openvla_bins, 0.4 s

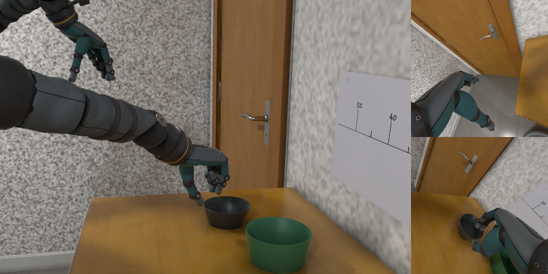R 4 115 779, 20 90 40, 67 -42 61, 31, tips 15 24 124, 23 70 125, 7 70 125, -10 40 66, -21 39 59. L -280 -150 949, -1 98 20, -57 16 -81, 96, tips 15 12 123, 21 -106 124, 4 -106 125, -13 -107 122, -28 -104 102. Camera 351, 1 -98 -20

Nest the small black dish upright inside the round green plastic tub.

129 134 131 129 129 128 95 128 128 128 128 128 128 128 128 128 128 128 128 128 128 128 128 128 128 128 128 128 255 128 128 128 128 128 128 128 128 128 128 128 128 128 128 128
